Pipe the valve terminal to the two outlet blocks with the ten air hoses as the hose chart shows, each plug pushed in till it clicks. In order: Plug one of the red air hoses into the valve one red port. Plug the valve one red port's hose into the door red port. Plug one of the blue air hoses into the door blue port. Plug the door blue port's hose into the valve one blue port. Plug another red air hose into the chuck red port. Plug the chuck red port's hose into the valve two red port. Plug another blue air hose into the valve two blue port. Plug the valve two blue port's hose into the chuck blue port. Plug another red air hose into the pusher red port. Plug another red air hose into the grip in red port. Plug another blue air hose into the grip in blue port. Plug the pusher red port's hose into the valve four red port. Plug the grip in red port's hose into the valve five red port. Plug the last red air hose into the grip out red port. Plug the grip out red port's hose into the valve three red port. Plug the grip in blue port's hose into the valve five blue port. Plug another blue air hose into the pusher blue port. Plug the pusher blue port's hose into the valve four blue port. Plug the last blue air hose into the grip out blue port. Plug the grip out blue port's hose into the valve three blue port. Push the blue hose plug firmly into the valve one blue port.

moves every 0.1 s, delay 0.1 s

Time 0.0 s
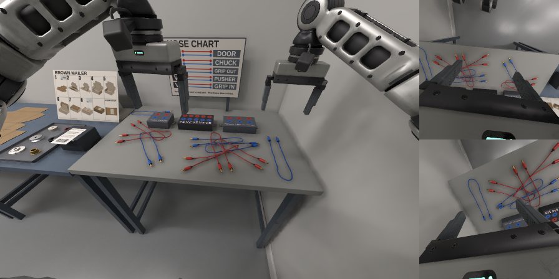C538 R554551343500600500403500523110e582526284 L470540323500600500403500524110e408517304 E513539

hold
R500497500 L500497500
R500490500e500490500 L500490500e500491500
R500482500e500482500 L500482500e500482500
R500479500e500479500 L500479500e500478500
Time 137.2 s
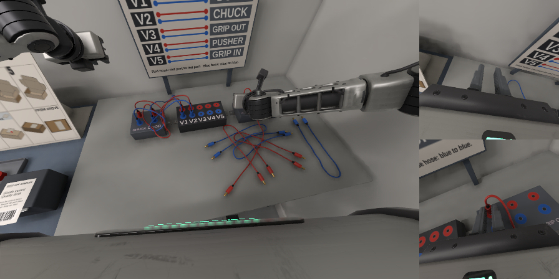C557 R533600363501555583600500499012e594539297 L415559356482564575597500523023e376522262 E497557

R500508500
R500508500
R500509500
R500511500
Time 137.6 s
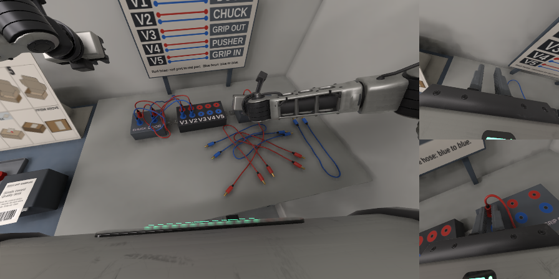C557 R533602363501554584600500499012e594540297 L415559356483564575597500523023e376522262 E497557

R500513499
R501512499
R501513499
R500501501499500500500
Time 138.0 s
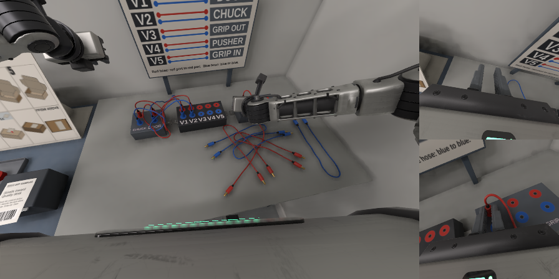C557 R533602364501553585600500499012e594541297 L415559356483564575597500523023e376522262 E497557

R500501500498500500500
hold
hold
hold
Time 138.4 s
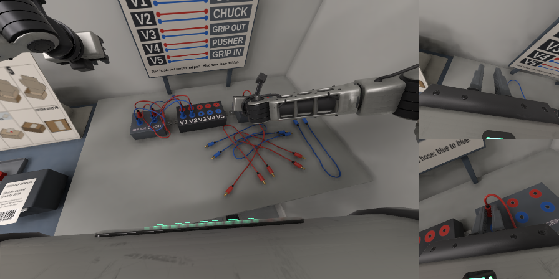C557 R533602363501554584600500499012e594541297 L415559356482564574597500523023e376522262 E497557

hold
R500500499498500500500
hold
R500499499
hold
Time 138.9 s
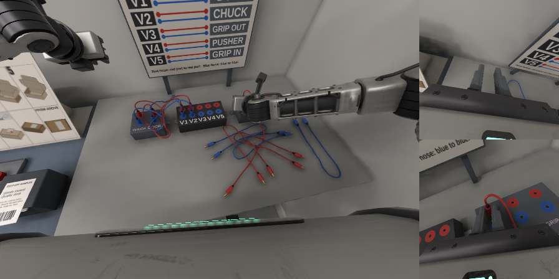C557 R533602363501556583600500499012e594540297 L415559356482564574597500523023e376522262 E497557

hold
R500499499500500500514
R500499499500500500511
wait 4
R500495494
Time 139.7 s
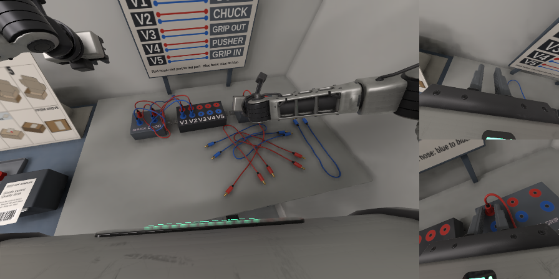C557 R533602362501556583600500499023e594540297 L415559356482564574597500523023e376522262 E497557

R500487483
R500479473498500500500
R499476466494499500500
R499479465487498500500
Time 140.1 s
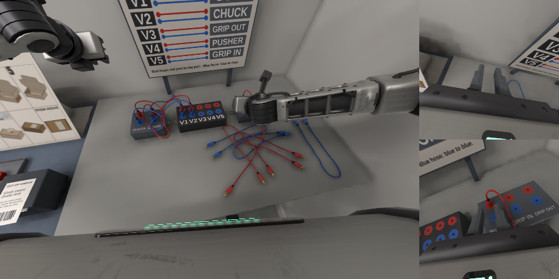C557 R533593350500561579600500500023e599536294 L415559356483564574597500523023e376522262 E497557

R500483467478497499500
R500487468473496499500
R499490468471495499500
R500493469471495498500
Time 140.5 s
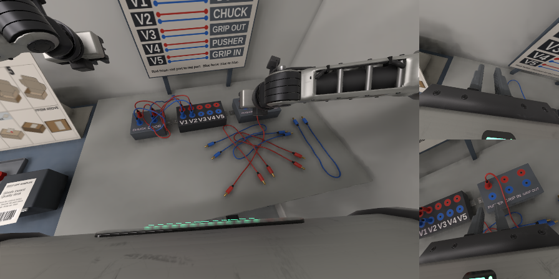C557 R533588336497587550600499507023e603526291 L415559356482564574597500523023e376522262 E497557

R501495468471494498500
R502497467471494497500
R502500465471494496500e493492505
R503503463472494496500e492496506
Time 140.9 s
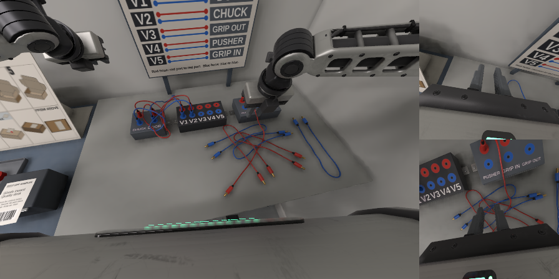C557 R534587321499600509599499516023e602521292 L415559356482564574597500523023e376522262 E497557

R505505462472493495500e494502506
R506506460472492494500e491504508
R507508456473491493500e491506508
R508507452476491493500e493509506
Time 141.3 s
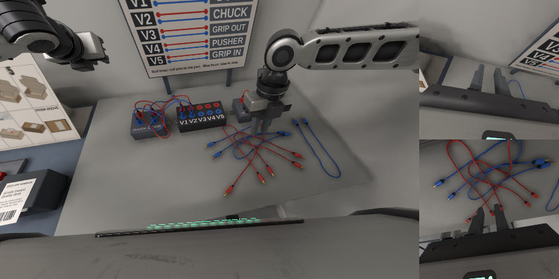C557 R537590302510595469596499529023e598523295 L415559356482564574597500523023e376522262 E497557

R509506448479491494500e495510504
R508510453484491495500e497511503
R506516465490493496500e496510504
R504520478495495497500e496512503
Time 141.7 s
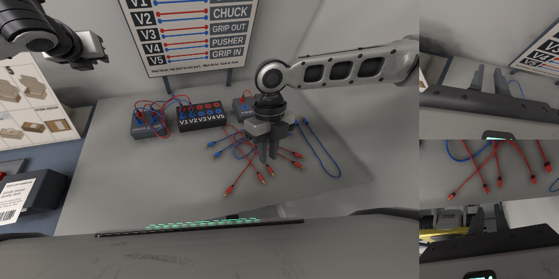C557 R540596284521585452592500540023e596528296 L415559356482564574597500523023e376522262 E497557

R502521491e497512502
R500517498e496509502
hold
hold
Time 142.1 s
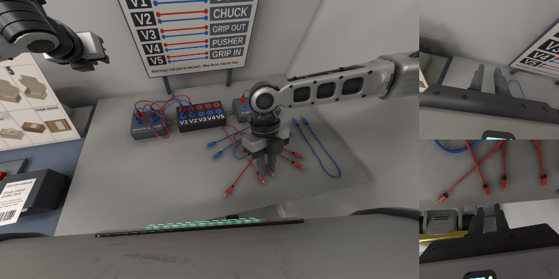C557 R540601283523585452591499541023e595531297 L415559356482564574597500523023e376522262 E497557

R500500500
hold
R500506500
R500516501501499501500
R500522501502499502500
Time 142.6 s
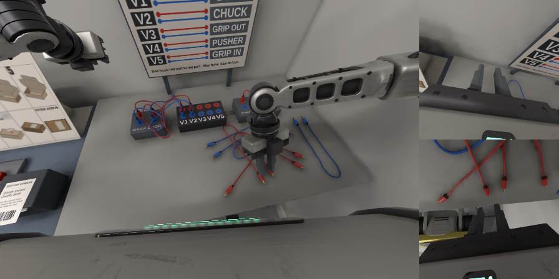C557 R540603283522585452591499541023e595533297 L415559356482564574597500523023e376522262 E497557

R500523501
R500520500502500501500
R500515500
R500510500
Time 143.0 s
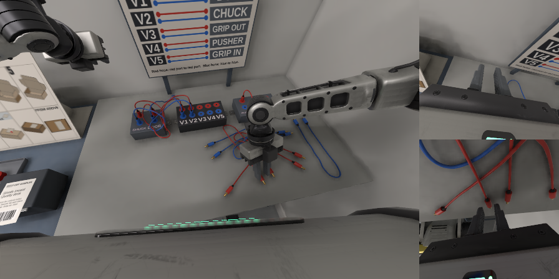C557 R540613283521587455591500542023e594537297 L415559356482564574597500523023e376522262 E497557

R500506500
R500503501
hold
R500500500
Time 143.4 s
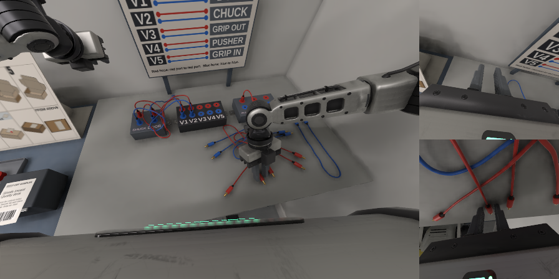C557 R540615283521587455591500542023e594538297 L415559356482564574597500523023e376522262 E497557

hold
hold
R500500500500500500477
hold
hold
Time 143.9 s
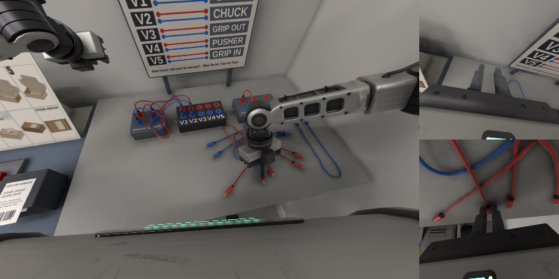C557 R540615283521587455591500542012e594538297 L415559356482564574597500523023e376522262 E497557

hold
R500493500
R500482500
R501470502501501500500e505483498
R501461504502502501500e511476495
